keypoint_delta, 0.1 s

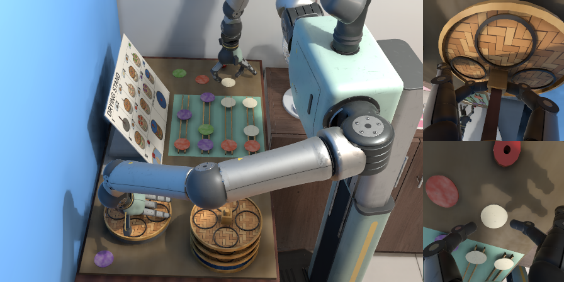R 97 1295 1642, 0 100 0, 91 0 42, 56, tips 0 -38 135, 23 102 129, 0 36 136, -23 102 129. L -181 1266 985, 19 86 48, -98 15 11, 24, tips 0 27 130, 23 -84 143, 0 -15 130, -23 -86 142. Camera 1332, 2 71 71, 100 -2 0

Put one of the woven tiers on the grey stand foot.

R501500500496499498504499502t500500500i500500500m500500500r500500500 L506501502519498499489502502t500487495i500495496m500510495r500497498
